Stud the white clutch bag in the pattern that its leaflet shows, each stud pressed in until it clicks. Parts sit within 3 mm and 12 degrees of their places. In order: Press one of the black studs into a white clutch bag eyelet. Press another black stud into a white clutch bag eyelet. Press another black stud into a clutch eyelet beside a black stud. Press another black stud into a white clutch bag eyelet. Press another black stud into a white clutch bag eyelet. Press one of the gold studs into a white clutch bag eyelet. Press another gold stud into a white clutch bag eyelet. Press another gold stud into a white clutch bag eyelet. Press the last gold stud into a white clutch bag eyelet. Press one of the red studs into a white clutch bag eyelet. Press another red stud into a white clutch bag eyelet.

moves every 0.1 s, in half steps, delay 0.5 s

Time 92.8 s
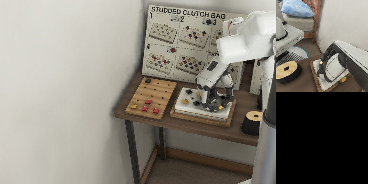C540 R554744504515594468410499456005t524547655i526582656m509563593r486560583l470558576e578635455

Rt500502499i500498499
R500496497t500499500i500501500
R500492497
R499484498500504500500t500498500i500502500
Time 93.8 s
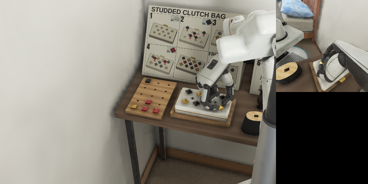C540 R554741504514594467409499460008t524545655i526585657m509564590r486561580l469559573e578634453

R414500517502536503500m500501503
R415498518502536503500r500498504
R418496518504536502500r500500503l500501502
R419496520504536502500
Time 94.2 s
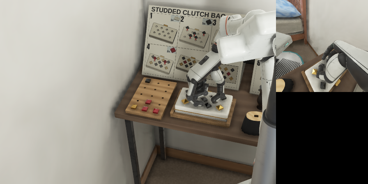C540 R540740508508593464402500479012t524542655i525590657m509561601r486558587l469556579e577633452

R419496520505536503500r500501502l500501502
R416498520505536503500
R415498518504538502500
R415498518504538502500
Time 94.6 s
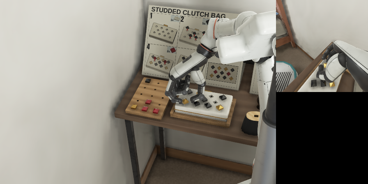C540 R518740514498593463400501509012t524543655i525591657m509562605r486556592l470554583e572632450

R415498515504536502500
R419502513504536502500
R420508514504538502500
R431518513504538502500
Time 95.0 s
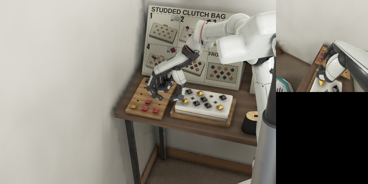C540 R500740520489593465406501535012t524543655i525591657m509562605r486557594l470555584e568632447

R446524509504536502500
R467526503504530502500
R486524498504522502500
R499516498504514502500
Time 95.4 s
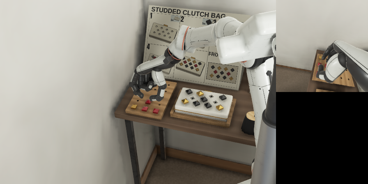C540 R483740524481593469417502556012t524543655i525591657m509562605r486557594l470555584e565631445

R502510499
R502504499
hold
hold
